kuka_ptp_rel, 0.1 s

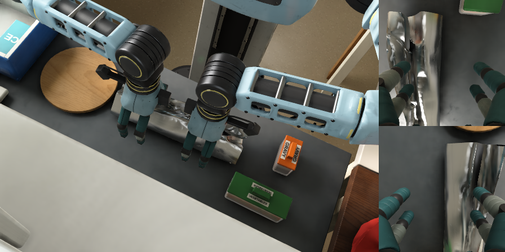R joints 71 31 -79 116 -105 98 78, 379 -60 78, 0 0 -100, -100 -6 0, 83, tips 19 -50 131, 19 49 131, -19 50 131, -19 -50 131. L joints 94 34 -102 120 -92 80 89, 368 72 79, 0 0 -100, 100 7 0, 83, tips 18 50 131, 19 -50 131, -19 -49 131, -19 50 131. Torso joints 655. Base. Camera 721 120 834, -43 -10 -90, -42 90 11

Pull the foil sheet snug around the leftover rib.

R: PTP_REL {A1 -0.39, A2 0.14, A3 -0.31, A4 0.70, A5 -0.33, A6 -0.08, A7 0.65}
R: GRIP(83.3)
L: PTP_REL {A1 -0.31, A2 0.03, A3 -0.32, A4 0.67, A5 -0.61, A6 -0.25, A7 0.73}
L: GRIP(84.3)
